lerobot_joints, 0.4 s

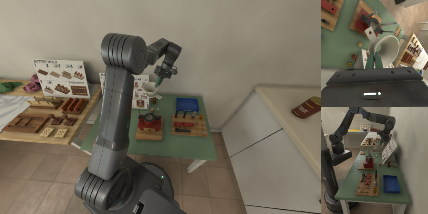R joints 81 50 48 20 105 -49, 160 -553 316, 26 44 -86, 43 74 51, 4. Torso joints 489. Base. Head -61 50. Camera -133 -71 776, 31 -56 -77, -88 -48 0
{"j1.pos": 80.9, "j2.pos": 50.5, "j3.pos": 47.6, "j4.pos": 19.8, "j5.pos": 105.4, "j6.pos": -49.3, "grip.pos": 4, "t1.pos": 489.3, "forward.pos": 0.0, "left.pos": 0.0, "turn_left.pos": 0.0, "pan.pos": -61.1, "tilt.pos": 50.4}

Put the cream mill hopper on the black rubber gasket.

{"j1.pos": 75.8, "j2.pos": 40.5, "j3.pos": 59.0, "j4.pos": 11.2, "j5.pos": 109.5, "j6.pos": -68.5, "grip.pos": 0, "t1.pos": 489.2, "forward.pos": 0.0, "left.pos": 0.1, "turn_left.pos": 0.0, "pan.pos": -61.1, "tilt.pos": 50.4}
